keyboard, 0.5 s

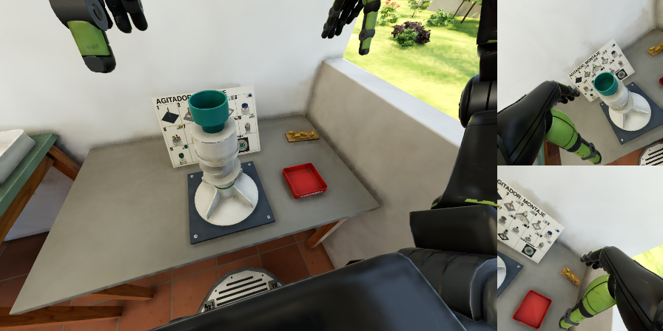R 190 89 404, 0 100 0, -25 0 97, 96, tips 15 -12 123, 21 106 124, 4 106 125, -13 107 122, -28 104 102. L -108 32 176, 0 100 0, 25 0 -97, 96, tips 15 12 123, 21 -106 124, 4 -106 125, -13 -107 122, -28 -104 102. Camera 582, 0 77 64, 100 0 0

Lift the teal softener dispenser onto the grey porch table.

R> a24 r1 w21 q3 L> a10 r1 w3 q3
